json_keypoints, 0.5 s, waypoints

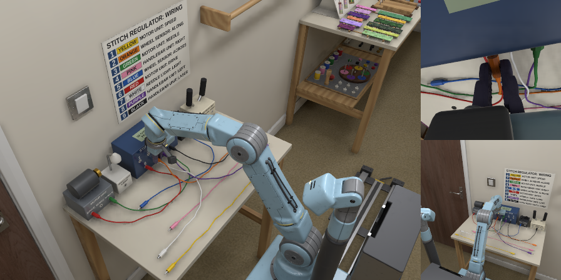R 626 61 931, 14 -1 -99, 0 -100 1, 11. Base. Camera -134 749 1939, 44 -59 -67, -80 -59 -1
{"arm": {"points": [609.4, 61.8, 1049.6, 626.0, 76.9, 930.7, 626.1, 45.4, 930.9]}, "base": [0.0, 0.0, 0.000]}

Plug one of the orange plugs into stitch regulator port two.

{"arm": {"points": [619.7, 60.3, 1050.0, 635.7, 70.8, 931.1, 635.7, 50.3, 931.0]}, "base": [0.0, 0.1, 0.000]}
